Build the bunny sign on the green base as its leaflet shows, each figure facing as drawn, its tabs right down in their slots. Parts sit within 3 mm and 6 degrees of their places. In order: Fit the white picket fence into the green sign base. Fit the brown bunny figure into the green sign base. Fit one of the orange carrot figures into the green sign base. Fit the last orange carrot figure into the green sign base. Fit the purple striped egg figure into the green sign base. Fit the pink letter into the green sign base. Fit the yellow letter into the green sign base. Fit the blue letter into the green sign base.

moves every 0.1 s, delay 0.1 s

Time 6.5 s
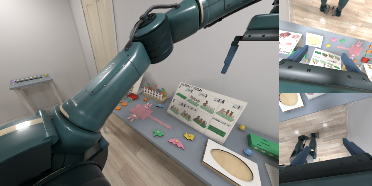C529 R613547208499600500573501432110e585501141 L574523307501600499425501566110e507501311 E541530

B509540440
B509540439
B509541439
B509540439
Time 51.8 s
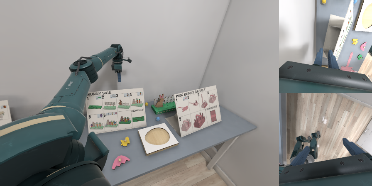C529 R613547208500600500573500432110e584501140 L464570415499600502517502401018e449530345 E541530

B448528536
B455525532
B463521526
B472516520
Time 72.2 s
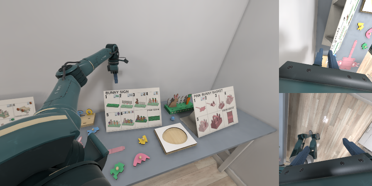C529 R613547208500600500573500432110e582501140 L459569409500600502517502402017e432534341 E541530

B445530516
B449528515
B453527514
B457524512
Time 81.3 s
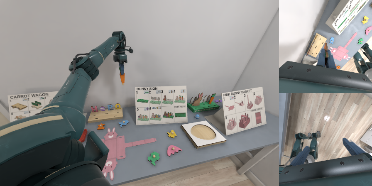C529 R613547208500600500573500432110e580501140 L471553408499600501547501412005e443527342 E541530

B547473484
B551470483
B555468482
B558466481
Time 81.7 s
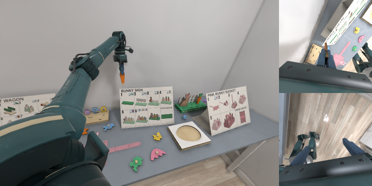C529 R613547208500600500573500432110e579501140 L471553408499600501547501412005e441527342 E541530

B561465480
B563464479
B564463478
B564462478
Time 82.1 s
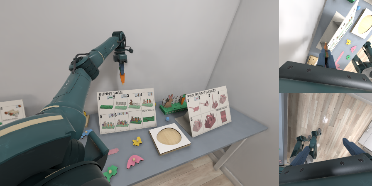C529 R613548208500600500573501432110e579501140 L471553408499600501547501412005e441527342 E541530

B564462479
B564462479
B563463479
B561465480
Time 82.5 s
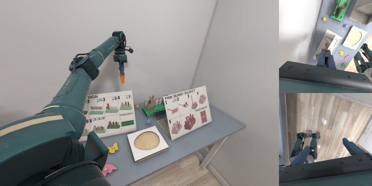C529 R613547208499600500573501432110e579501140 L471553408499600501547501412005e441527342 E541530

B558466481
B555468482
B551470483
B547473484
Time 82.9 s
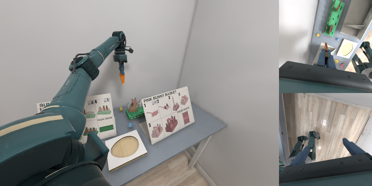C529 R612548208499600500573501432110e579501140 L471553408499600501547501412005e441527342 E541530

B542476486
B536479488
B531482490
B525486491
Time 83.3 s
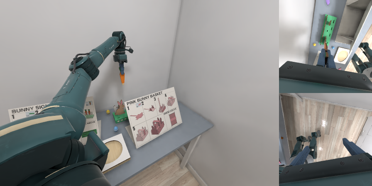C529 R612548208499600500573501432110e580501140 L471553408499600501547501412005e443527342 E541530

B519490493
B512493496
hold
hold
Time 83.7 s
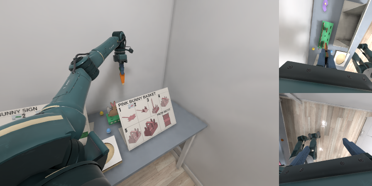C529 R612548208499600500573501432110e581501140 L471554408499600501547501412005e445527343 E541530

hold
hold
hold
hold
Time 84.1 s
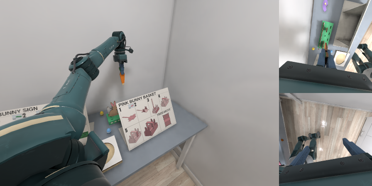C529 R613548208499600500573501432110e582501140 L471553408499600501547501412005e445527343 E541530

hold
hold
L499506500
L498514499
L497527499
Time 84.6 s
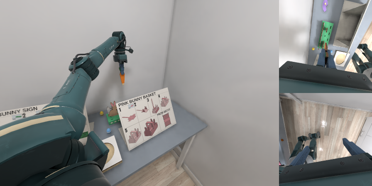C529 R613548208499600500573501432110e582501140 L471554408499600501547501412005e445527343 E541530

L497539499
L497548499
L498552498
L499553500
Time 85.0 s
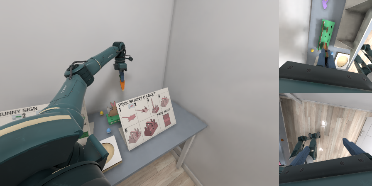C529 R613548208499600500573501432110e582501140 L470569408499600501547501412005e437535343 E541530

L500552501
L500551502
L500550501
L500547499
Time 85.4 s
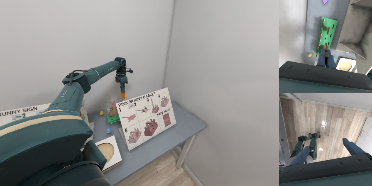C529 R613548208499600500573501432110e582501140 L469591408499600501547501412005e433543342 E541530

L499544499
L499535499
L499527500
L499519500
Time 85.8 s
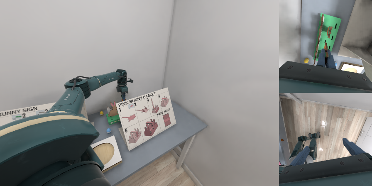C529 R613548208499600500573501432110e582501140 L469609408499600501547501412005e432549342 E541530

L499513499
L500506499
L500502500
hold
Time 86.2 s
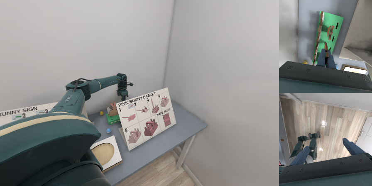C529 R613548208499600500573501432110e582501140 L469615408499600501547501412005e433551342 E541530

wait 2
L500501500
L499502500
L498504500
L498505500
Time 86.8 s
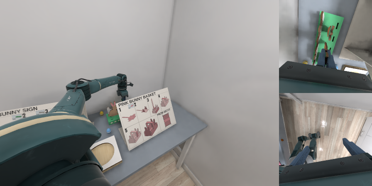C529 R613548208499600500573501432110e582501140 L469616408499600501547501412005e433551342 E541530

L499506500
L500506500
L500506500
L499505500
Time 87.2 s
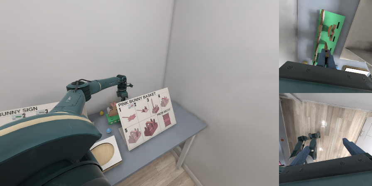C529 R613548208499600500573501432110e582501140 L468618408499600501547501412005e433552342 E541530

L499505500
L500506500
L500506500
L500506500
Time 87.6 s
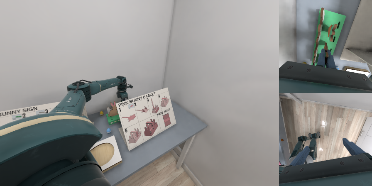C529 R613548208499600500573501432110e582501140 L468620408500600501547501412005e433553342 E541530

L500506500
L500506500
L500505500
hold
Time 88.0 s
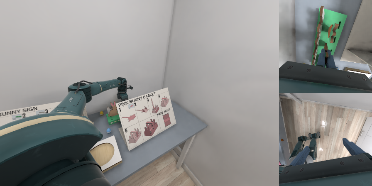C529 R613548208499600500573501432110e582501140 L468623408499600501547501412005e433554342 E541530

hold
hold
L500501501
hold
hold
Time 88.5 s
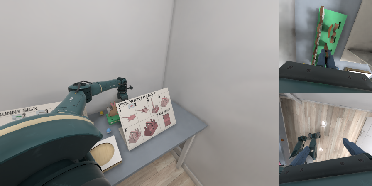C529 R613548208499600500573501432110e582501140 L468623408499600501547501412005e433554342 E541530

hold
L500500500500500500500
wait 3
L500500500500500500514
L500500500500500500512
hold
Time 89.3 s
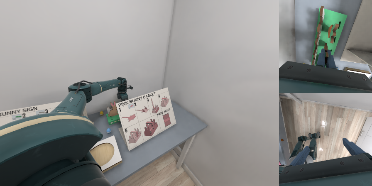C529 R613548208499600500573501432110e582501140 L468623408499600501547501412011e434554342 E541530

hold
hold
hold
hold
L499491500
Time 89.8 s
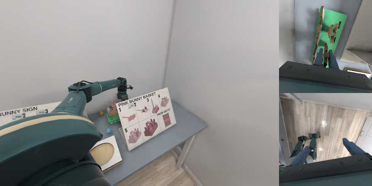C529 R613548208499600500573501432110e582501140 L468623408499600501547501412017e434554342 E541530

L498480500501501500500
L497465499
L495455498
L491448497500500499500
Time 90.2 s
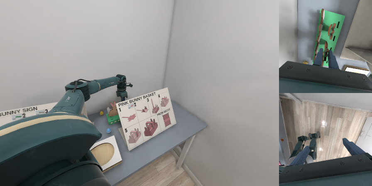C529 R613548208499600500573501432110e582501140 L467615407499600502546502411017e431551341 E541530

L487446497501500498500
L486446498501500497500
L485446500501500498500
L485447499501500498500
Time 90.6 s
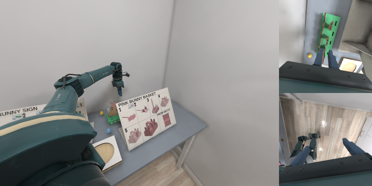C529 R613548208499600500573501432110e582501140 L463593407502600503546502411017e426545339 E541530

L486450497501500498500
L486458498501500498500
L488469499501500498500
L493487500
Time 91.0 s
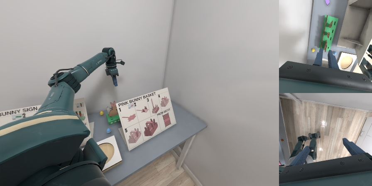C529 R613548208499600500573501432110e582501140 L457572406506600505546502411017e424540338 E541530

L497501500
L499506500
hold
hold
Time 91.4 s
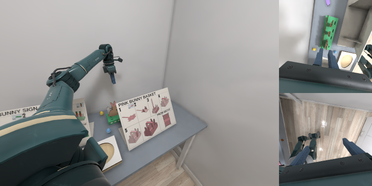C529 R613548208499600500573501432110e582501140 L455569406506600505546502411017e423540337 E541530

hold
B499500500
B495502500
L500500500 B490505500
L499500500 B483507500
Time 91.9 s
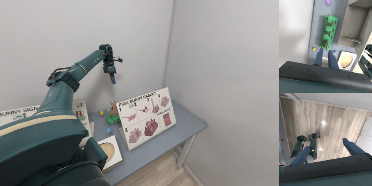C529 R612548208499600500573501432110e582501140 L455569406506600505546502411017e423540338 E541530

B478509500
B472511499
B467514499
B462516499
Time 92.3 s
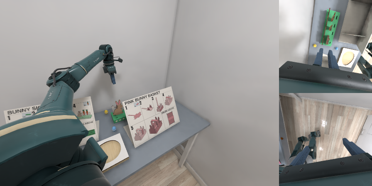C529 R612548208499600500573501432110e583501141 L455570406506600505546502411017e425540338 E541530

B458518500
B453519500
B449521499
B445523499
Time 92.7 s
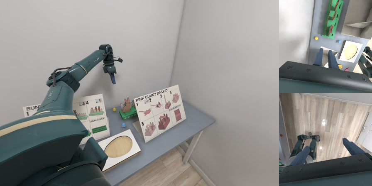C529 R612548208499600500573501432110e584501142 L455570406506600505546502411017e426540339 E541530

B442525499
B439526499
B436527499
B433527499
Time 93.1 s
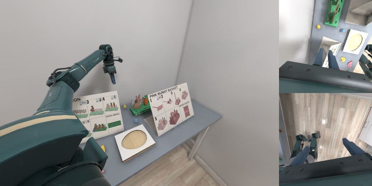C529 R613548208499600500573501432110e585501142 L455570406506600505546502411017e427540339 E541530

B432528499
B431529499
B430530499
B429530499
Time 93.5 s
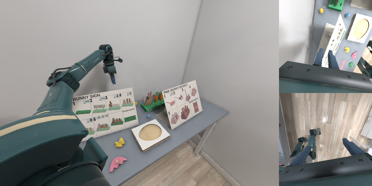C529 R613548208499600500573501432110e585501142 L455570406506600505546502411017e427540339 E541530

B429529499
B430529499
B431529499
B432528499
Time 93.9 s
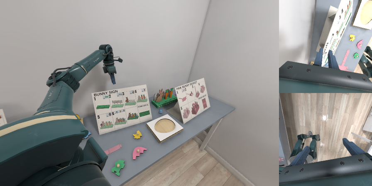C529 R613548208499600500573501432110e586501142 L455569406506600505546502411017e427540339 E541530

B434527500
B436527500
B439526499
B442524499
